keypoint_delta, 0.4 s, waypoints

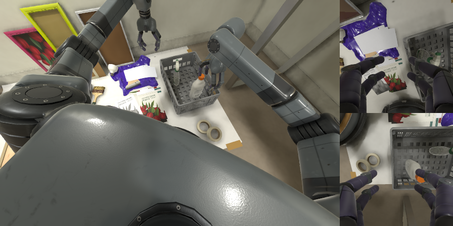R 222 530 441, 0 100 0, -32 0 95, 95, tips 22 -57 176, 22 57 176, -22 57 176, -22 -57 176. L -134 532 734, 0 100 0, 100 0 -1, 59, tips 23 39 176, 22 -39 175, -22 -39 176, -22 39 176. Camera 878, 0 92 40, 100 0 0

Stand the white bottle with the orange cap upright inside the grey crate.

done
